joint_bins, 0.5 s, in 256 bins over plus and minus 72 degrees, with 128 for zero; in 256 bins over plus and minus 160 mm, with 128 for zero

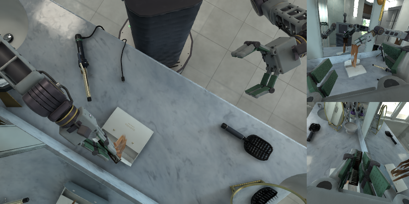R joints 131 81 -125 116 -91 38 12, 637 -324 307, 73 37 -57, 43 -90 -2, 16. L joints 26 28 -2 120 -80 69 -9, 529 104 382, 24 -97 -7, -88 -25 41, 112. Torso joints 385. Camera 590 -168 944, -9 3 -100, 25 97 0

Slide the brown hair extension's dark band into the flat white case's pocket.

124 125 131 114 149 128 102 19 128 128 128 128 128 128 128 255 128
